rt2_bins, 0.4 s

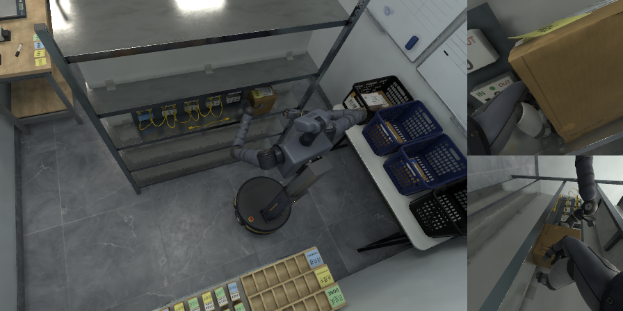R 447 -269 75, 81 -14 -57, 17 99 0, 13, tips 15 27 124, 15 67 126, 6 44 74, -10 40 66, -22 39 60. L 621 -21 38, 13 -32 -94, -98 11 -17, 32, tips 16 -14 125, 15 -79 125, 6 -44 74, -10 -40 66, -22 -39 59. Base. Camera -326 862 1674, 34 -32 -89, -47 -87 14

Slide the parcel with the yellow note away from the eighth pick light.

0 128 128 128 128 128 128 222 128 128 128 128 128 128 128 128 128 128 128 128 128 128 128 121 85 128 128 128 128 171 128 128 128 128 128 128 128 128 128 128 128 128 128 128 128 128 128 128
